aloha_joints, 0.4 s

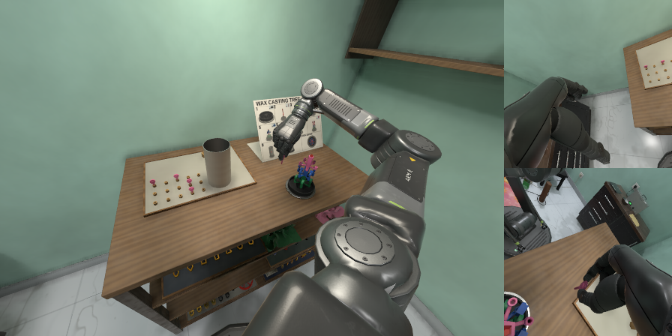R joints 77 95 -61 82 131 -103 -96, 317 -524 187, 8 4 -100, -1 100 4, 6, tips 15 33 124, 15 62 125, 7 45 62, -10 43 56, -22 42 51. L joints 140 20 -67 88 97 -116 71, 367 50 510, 0 1 -100, -100 0 0, 96, tips 15 12 123, 21 -106 124, 4 -106 125, -13 -107 122, -28 -104 102. Torso joints 250. Head -49 37. Camera 96 -68 530, 48 -60 -64, -75 -66 6
[2.440, 0.349, -1.177, 1.531, 1.700, -2.016, 1.235, 1.00, 0.015, 0.012, 0.123, 0.021, -0.106, 0.124, 0.004, -0.106, 0.125, -0.013, -0.107, 0.122, -0.028, -0.104, 0.102, 1.347, 1.662, -1.072, 1.437, 2.280, -1.799, -1.671, 0.06, 0.015, 0.033, 0.124, 0.015, 0.062, 0.125, 0.007, 0.045, 0.062, -0.010, 0.043, 0.056, -0.022, 0.042, 0.051, 0.250, -0.854, 0.639]

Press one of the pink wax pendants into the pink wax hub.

[2.440, 0.349, -1.177, 1.531, 1.700, -2.017, 1.234, 1.00, 0.015, 0.012, 0.123, 0.021, -0.106, 0.124, 0.004, -0.106, 0.125, -0.013, -0.107, 0.122, -0.028, -0.104, 0.102, 1.353, 1.673, -1.028, 1.221, 2.219, -1.994, -1.834, 0.00, 0.016, 0.041, 0.121, 0.017, 0.054, 0.123, 0.007, 0.045, 0.062, -0.010, 0.042, 0.056, -0.022, 0.042, 0.050, 0.250, -0.853, 0.639]
